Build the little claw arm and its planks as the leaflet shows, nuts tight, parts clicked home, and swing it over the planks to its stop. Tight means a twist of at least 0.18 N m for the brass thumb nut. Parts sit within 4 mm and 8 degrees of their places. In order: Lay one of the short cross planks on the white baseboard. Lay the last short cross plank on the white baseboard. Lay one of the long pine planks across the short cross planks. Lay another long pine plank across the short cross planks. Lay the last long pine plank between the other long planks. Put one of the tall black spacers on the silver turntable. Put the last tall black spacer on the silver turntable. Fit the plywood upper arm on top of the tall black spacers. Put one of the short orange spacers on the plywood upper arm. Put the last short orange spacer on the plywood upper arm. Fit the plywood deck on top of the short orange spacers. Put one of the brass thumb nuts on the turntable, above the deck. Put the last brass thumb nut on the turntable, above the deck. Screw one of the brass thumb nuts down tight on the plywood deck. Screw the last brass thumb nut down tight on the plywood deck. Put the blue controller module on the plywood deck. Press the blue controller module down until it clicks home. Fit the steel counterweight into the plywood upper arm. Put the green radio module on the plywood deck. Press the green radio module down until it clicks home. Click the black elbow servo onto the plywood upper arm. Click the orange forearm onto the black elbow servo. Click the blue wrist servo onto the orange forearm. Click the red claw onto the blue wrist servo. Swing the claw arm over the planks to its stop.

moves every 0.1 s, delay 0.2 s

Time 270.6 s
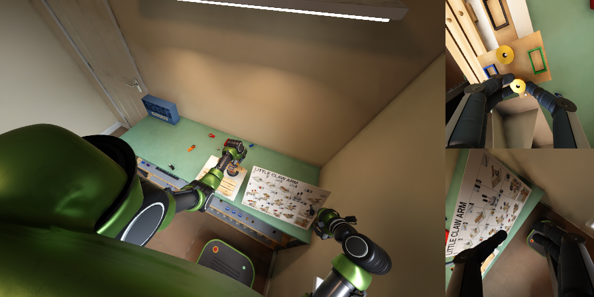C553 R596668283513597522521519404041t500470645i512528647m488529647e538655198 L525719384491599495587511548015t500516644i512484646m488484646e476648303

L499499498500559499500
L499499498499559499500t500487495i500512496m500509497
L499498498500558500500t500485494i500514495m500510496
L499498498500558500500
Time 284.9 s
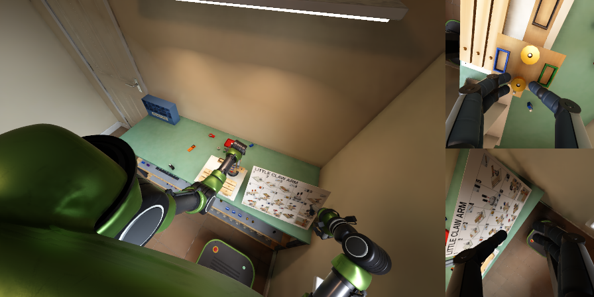C553 R596668283513597522521519404041t500470645i512528647m488529647e539655198 L525718385500599489510511599030t500524646i512477646m488477646e479648301

L498498500500434500500
L498499499499434500500
L498499498499434500500
L498499498499434499500
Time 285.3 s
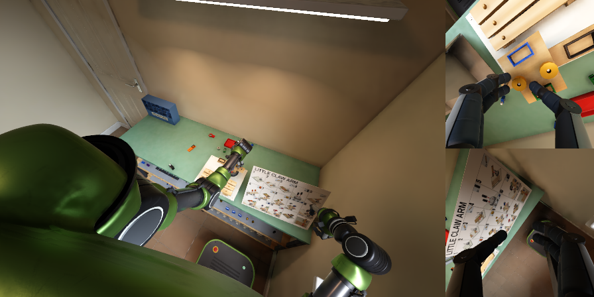C553 R596668283513597522521519404041t500470645i512528647m488529647e538655198 L524718385508599491440512579030t500524645i512477646m488477646e484644306

L498498498499434499500
L499498497499434499500
L499499497499434499500
L499499497500434499500
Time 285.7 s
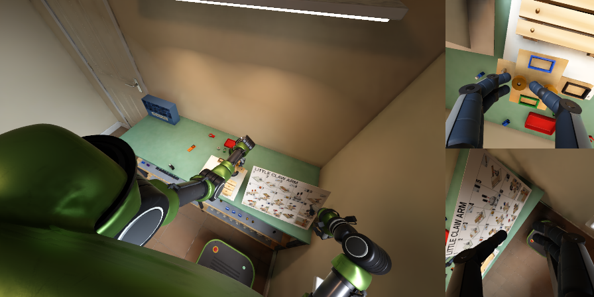C553 R596668283513597522521519404041t500470645i512528647m488529647e538655198 L524718384514599499402514513030t500524645i512477646m488477646e488638313

L500499497500434499500
L500499497500435499500
L500499497499435500500
L501499498499434500500
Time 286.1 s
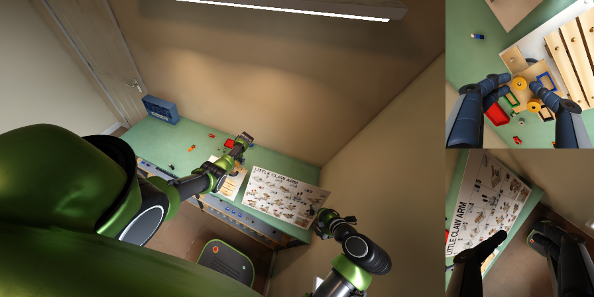C553 R596668283513597522521519404041t500470645i512528647m488529647e538655198 L524718384512599510422516439030t500524645i512477646m488477646e488635318

L501498499499434500500
L501499499499434500500
L501499499499434500500
L501499499499434499500
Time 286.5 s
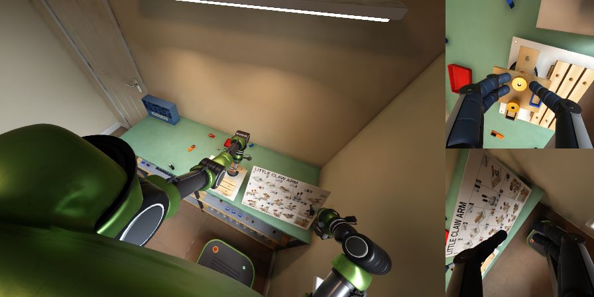C553 R596668283513597522521519404041t500470645i512528647m488529647e538655198 L525718384501599515487515402030t500524645i512477646m488477646e486635320

L501499499499434499500
L501499500499434498500
L501499500499434498500
L500499501499434497500
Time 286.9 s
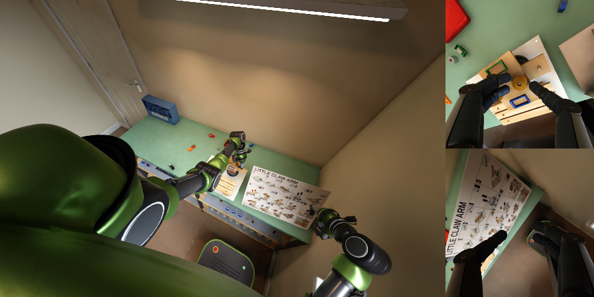C553 R596668283513597522521519404041t500470645i512528647m488529647e538655197 L525718384492599512552515416030t500524645i512477646m488477646e483638317

L499499501500434497500
L499499501500434498500
L499500500501435498500
L500500500501435499500
